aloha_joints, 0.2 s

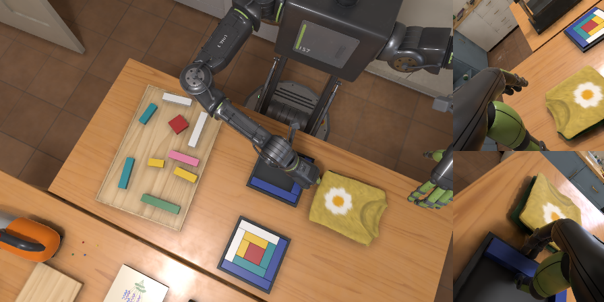R joints 81 16 -88 92 93 -51 -18, 424 109 25, 0 5 -100, 0 100 5, 29, tips 15 24 124, 24 68 125, 6 69 124, -10 43 56, -22 42 51. L joints 4 114 27 119 105 -74 39, 384 329 291, 0 0 -100, -100 0 0, 96, tips 15 12 123, 21 -106 124, 4 -106 125, -13 -107 122, -28 -104 102. Torso joints 369. Base. Camera 692 -32 1014, -24 -12 -96, -41 91 -1
[0.077, 1.992, 0.476, 2.069, 1.825, -1.292, 0.676, 1.00, 0.015, 0.012, 0.123, 0.021, -0.106, 0.124, 0.004, -0.106, 0.125, -0.013, -0.107, 0.122, -0.028, -0.104, 0.102, 1.413, 0.273, -1.540, 1.599, 1.618, -0.889, -0.315, 0.30, 0.015, 0.024, 0.124, 0.024, 0.068, 0.125, 0.006, 0.069, 0.124, -0.010, 0.043, 0.056, -0.022, 0.042, 0.051, 0.369, 0.000, 0.000, 0.000]

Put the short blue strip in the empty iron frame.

[0.076, 1.992, 0.476, 2.069, 1.826, -1.292, 0.676, 1.00, 0.015, 0.012, 0.123, 0.021, -0.106, 0.124, 0.004, -0.106, 0.125, -0.013, -0.107, 0.122, -0.028, -0.104, 0.102, 1.417, 0.272, -1.536, 1.597, 1.623, -0.896, -0.316, 0.30, 0.015, 0.024, 0.124, 0.024, 0.068, 0.125, 0.007, 0.070, 0.125, -0.010, 0.043, 0.056, -0.021, 0.042, 0.051, 0.369, 0.000, 0.000, 0.000]
